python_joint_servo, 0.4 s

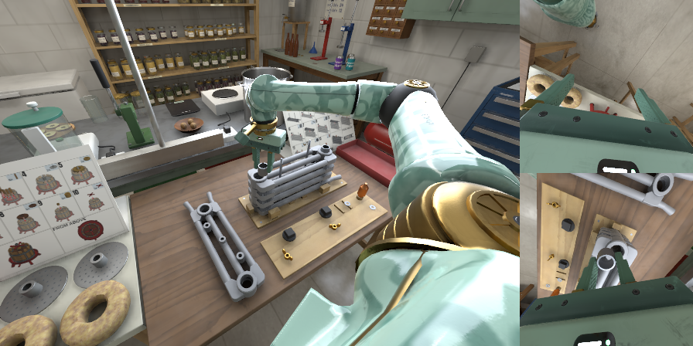R joints 106 72 -99 103 126 -107 136, 457 -408 206, -1 1 -100, 95 31 -1, 32. L joints -16 82 48 134 161 -146 101, 298 399 289, -1 -1 -100, -1 100 -1, 110. Torso joints 307. Base. Head -46 40. Camera 137 -61 579, 53 -55 -65, -72 -69 0
right.servo_j([1.843, 1.258, -1.723, 1.790, 2.205, -1.861, 2.370])
right.gripper.move(0.032)
left.servo_j([-0.271, 1.428, 0.831, 2.340, 2.803, -2.554, 1.760])
left.gripper.move(0.110)
torso.move(0.307)
base.move(0.000, 0.000, 0.000)
head.move(-0.804, 0.704)

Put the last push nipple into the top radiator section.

right.servo_j([1.837, 1.207, -1.713, 1.703, 2.205, -1.862, 2.336])
right.gripper.move(0.001)
left.servo_j([-0.271, 1.427, 0.832, 2.340, 2.803, -2.555, 1.760])
